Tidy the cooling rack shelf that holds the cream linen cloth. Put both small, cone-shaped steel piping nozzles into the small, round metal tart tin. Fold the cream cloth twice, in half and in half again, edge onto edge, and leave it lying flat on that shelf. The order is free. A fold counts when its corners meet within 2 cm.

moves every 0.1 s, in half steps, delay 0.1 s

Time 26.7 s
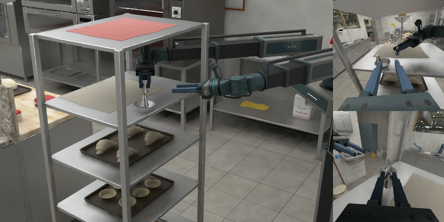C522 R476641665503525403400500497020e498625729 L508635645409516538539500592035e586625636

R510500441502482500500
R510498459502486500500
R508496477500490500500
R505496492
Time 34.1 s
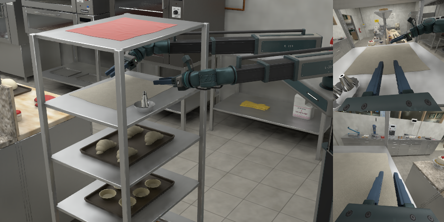C522 R433648734428537441437500578028e503625771 L490639681421523557559500581028e563625655

hold
R495504493502502496500 L491508505496500496500
R488514485507504493500 L479522512493502491500
R484524480509504489500 L466538517488502485500
R486530482511502487500 L460550518484502480500
R491526487509500489500 L464550516484502478500
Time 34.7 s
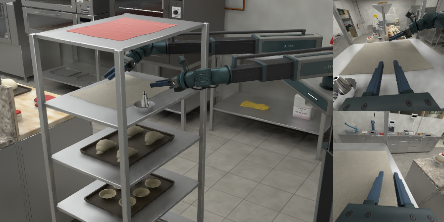C522 R430653730429544445439500579028e499625766 L484646684424533556560500580028e554625658

R499518494507500491500 L472546513486502480500
R502508498 L485534510488500485500
L491524505491500489500
L496512502495500493500
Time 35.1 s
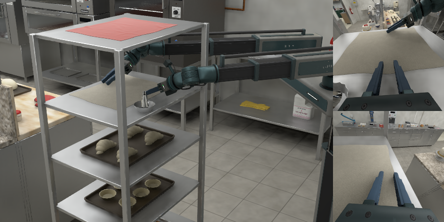C522 R429656729431550447439500579028e497624764 L479655686430548553560500580028e546624661

hold
L502502500498500500497
hold
hold
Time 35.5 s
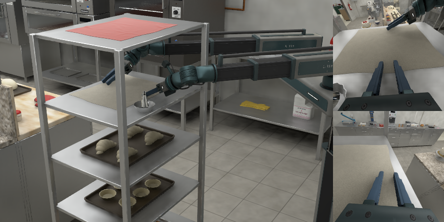C522 R429656729432550447439500579028e497624764 L478656686431550552560500580028e546624661

L502502502500500498508
hold
hold
R502500500500500500490 L500500500498500500490
R502500498500500500490 L500500500498500500490
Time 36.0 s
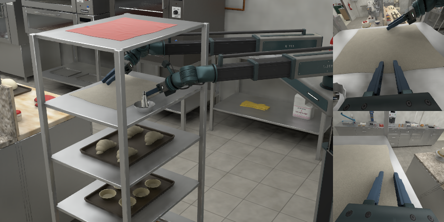C522 R429656729432550447439500579028e497625764 L478656686431550552560500580026e546625661

R502500496500500500490 L502500500500500500490
R505500494
R507500493500500498491
R509500491500500498491 L502500500498502500491
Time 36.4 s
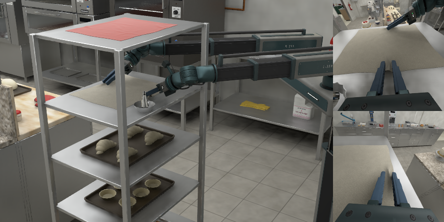C522 R430656728431550447439500579009e498625763 L478656686431550552560500580016e546625661

R509500493500500500495 L502500500498502500492
R509500491 L502500500500500498492
L502500500500500498492
hold
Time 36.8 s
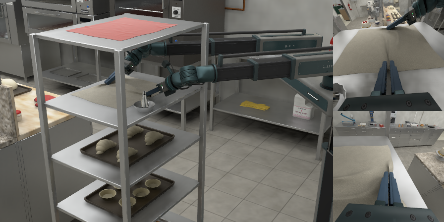C522 R431656727431550447439500579002e499625762 L478656686431550553560500580007e545625661

hold
hold
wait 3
R508484505495498506500 L507484507503500506500
R513464513491496513500 L514464516510500515500
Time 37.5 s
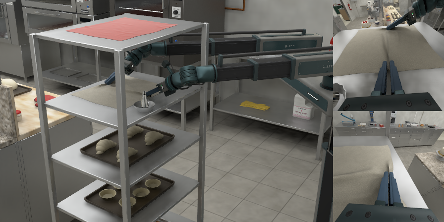C522 R431655727431548446439500579002e500625762 L478655687430548553561500580007e546625661

R523440527484496522500 L525440529518500522495
R532420538477498528500 L536420538523500529500
R537410546475498532500 L542410545525500533500
R537408550475500532500 L543406547525500535500
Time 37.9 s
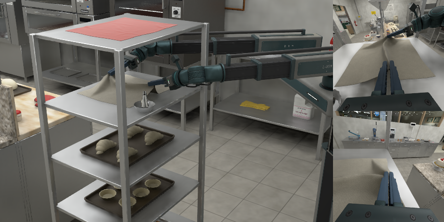C522 R437641734425526439437500578002e509625773 L484641694423526559561500580002e557625665

R539410552475500532500 L545406551527502533500
R541410555475500532500 L547408553527504531500
R542412557477500530500 L548410555525506531500
R542416557477500530500 L550412558523506531500
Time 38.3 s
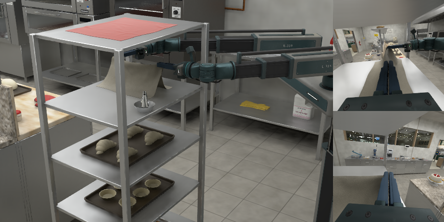C522 R445624746422499437437500578002e519625784 L494623705422497562562500578002e567625673

R543420555479500528500 L550418558523508529500
R541428553479500524500 L549424553521508526500
R535438546482500520500 L541436547520508522500
R530450539486500517500 L534448538516506516500
